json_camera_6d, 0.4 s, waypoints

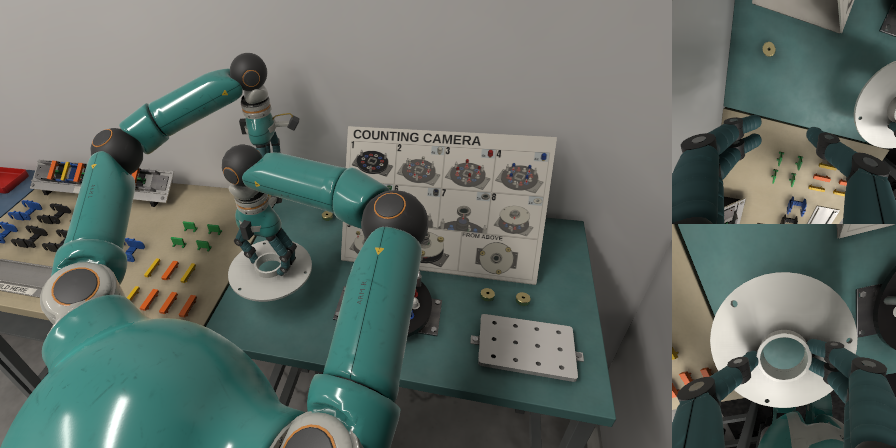R -137 76 982, 9 75 65, 91 20 -36, 50, tips 0 -35 145, 12 32 146, -12 33 146. L -149 -120 1098, 9 76 65, -5 65 -76, 49, tips 0 34 145, 12 -32 146, -12 -33 146. Base. Camera 789, -9 -75 -65
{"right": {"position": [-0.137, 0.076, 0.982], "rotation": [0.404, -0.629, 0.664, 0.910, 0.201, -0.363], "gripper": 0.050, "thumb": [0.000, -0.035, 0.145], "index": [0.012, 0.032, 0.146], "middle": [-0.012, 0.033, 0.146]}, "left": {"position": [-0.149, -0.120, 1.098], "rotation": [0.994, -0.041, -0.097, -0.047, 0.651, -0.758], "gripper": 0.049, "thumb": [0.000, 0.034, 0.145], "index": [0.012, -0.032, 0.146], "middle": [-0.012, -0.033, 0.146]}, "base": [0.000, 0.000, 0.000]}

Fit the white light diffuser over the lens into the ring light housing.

{"right": {"position": [-0.059, 0.041, 0.923], "rotation": [0.045, -0.654, 0.755, 0.994, -0.043, -0.096], "gripper": 0.036, "thumb": [0.000, -0.007, 0.136], "index": [0.012, 0.010, 0.140], "middle": [-0.012, 0.010, 0.141]}, "left": {"position": [-0.149, -0.121, 1.097], "rotation": [0.994, -0.042, -0.098, -0.047, 0.652, -0.757], "gripper": 0.049, "thumb": [0.000, 0.034, 0.145], "index": [0.012, -0.033, 0.146], "middle": [-0.012, -0.032, 0.146]}, "base": [0.000, 0.000, 0.000]}
